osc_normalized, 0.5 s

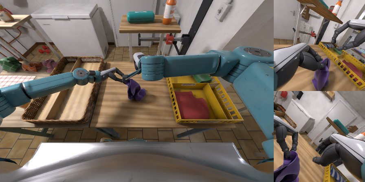R 487 -4 238, 30 5 -95, 94 16 31, 22, tips 15 28 124, 21 65 126, 4 65 126. L 470 69 166, -28 -85 -44, -95 30 3, 0, tips 14 -39 125, 21 -51 126, 4 -50 126. Base. Head 0 57. Camera 126 0 582, 54 0 -84, 0 -100 0

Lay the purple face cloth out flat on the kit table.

[-0.018, -0.204, 0.065, 0.129, 0.077, 0.010, 0.23, 0.001, -0.039, 0.000, -0.001, 0.040, 0.000, 0.000, 0.048, 0.002, 0.017, 0.061, 0.135, 0.318, -0.125, -0.194, 1.00, 0.000, 0.000, 0.000, 0.000, 0.000, 0.000, 0.000, 0.000, 0.000, 0.000, 0.000, 0.000, 0.000, 0.000]
